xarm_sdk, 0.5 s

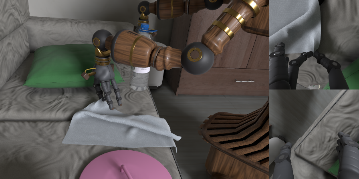R 671 17 100, 0 0 -100, 0 100 0, 126, tips 0 -75 145, 23 74 147, 0 74 147, -23 74 147. L 513 479 42, -2 0 -100, 99 -12 -2, 0, tips 0 8 146, 23 -86 142, 0 -9 147, -23 -81 143. Camera -64 1067 514, 52 -72 -46, -78 -61 9
right.set_servo_cartesian([671.2, 17.0, 99.8, -180.0, 0.0, 180.0])
right.set_gripper_position(850)
right.move_thumb(0.0, -75.3, 145.1)
right.move_index(23.0, 73.6, 146.7)
right.move_middle(0.0, 73.6, 146.7)
right.move_ring(-23.0, 73.6, 146.7)
left.set_servo_cartesian([513.0, 478.5, 42.4, -178.9, 0.1, 83.0])
left.set_gripper_position(0)
left.move_thumb(0.0, 7.5, 145.6)
left.move_index(23.0, -85.9, 141.9)
left.move_middle(0.0, -9.0, 147.1)
left.move_ring(-23.0, -81.3, 143.4)

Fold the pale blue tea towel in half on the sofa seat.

left.set_servo_cartesian([487.1, 518.4, 65.6, -180.1, -0.2, 53.6])
left.set_gripper_position(3)
left.move_thumb(0.0, -20.3, 127.8)
left.move_index(23.0, -81.2, 144.1)
left.move_middle(0.0, 32.4, 117.5)
left.move_ring(-23.0, -77.6, 145.3)
